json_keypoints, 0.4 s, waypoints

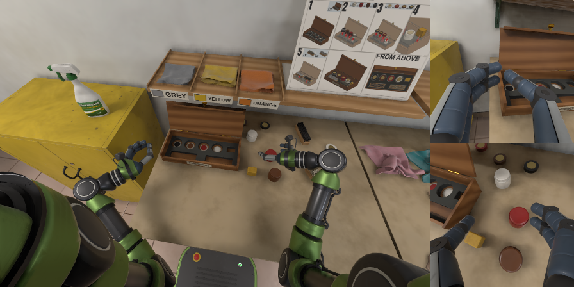R 544 -172 926, 67 32 -67, 43 -90 -1, 85, tips 0 -52 146, 12 51 147, -12 51 147. L 467 347 967, 99 -14 -8, -14 -99 0, 4, tips 0 11 145, 12 -10 146, -12 -10 147. Base. Camera 105 11 1531, 59 9 -80, 14 -99 0
{"right": {"points": [463.1, -210.6, 1006.4, 521.1, -124.4, 926.6, 565.9, -219.7, 925.7], "thumb": [0.0, -51.7, 145.7], "index": [11.5, 50.7, 147.0], "middle": [-11.5, 50.6, 146.9]}, "left": {"points": [348.4, 364.3, 977.2, 465.1, 335.7, 967.0, 468.5, 359.3, 967.0], "thumb": [0.0, 10.9, 145.2], "index": [11.5, -9.9, 146.3], "middle": [-11.5, -10.3, 146.6]}, "base": [0.0, 0.0, 0.000]}

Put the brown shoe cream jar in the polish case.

{"right": {"points": [420.0, -225.9, 982.6, 470.4, -155.7, 884.1, 501.2, -256.6, 884.4], "thumb": [0.0, -52.0, 145.7], "index": [11.5, 51.1, 147.0], "middle": [-11.5, 50.9, 146.9]}, "left": {"points": [348.4, 364.3, 976.8, 465.0, 335.4, 966.5, 468.5, 359.5, 966.6], "thumb": [0.0, 11.1, 145.3], "index": [11.5, -10.4, 146.3], "middle": [-11.5, -10.4, 146.4]}}
